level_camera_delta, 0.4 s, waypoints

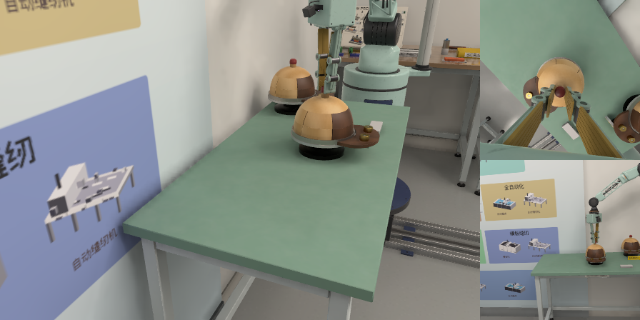R 244 297 1135, 1 100 0, -32 0 95, 26. Base. Camera 512, -1 43 90, 100 2 0

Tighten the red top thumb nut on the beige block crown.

R498499499500575500474 B500500500
